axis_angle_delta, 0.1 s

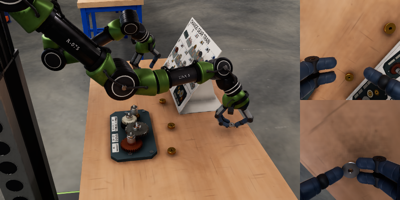R 704 -109 24, 1 0 -100, -89 45 -1, 18, tips 0 -18 129, 12 17 131, -12 17 131. L 419 203 121, 0 0 -100, 85 52 0, 38, tips 0 28 130, 12 -27 130, -12 -27 131. Base. Camera 327 -951 698, 8 84 -53, 99 -10 -2

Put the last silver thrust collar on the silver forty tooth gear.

right position: -2.9 -0.1 0.9; rotation: -0.02 0.03 1.00 1.3; gripper: 0.3; thumb: 0.0 0.5 -0.2; index: 0.0 -0.4 -0.2; middle: 0.0 -0.3 -0.1
left position: 0.0 0.0 0.0; gripper: 3.7; thumb: 0.0 0.0 0.0; index: 0.0 0.0 0.0; middle: 0.0 0.0 0.0
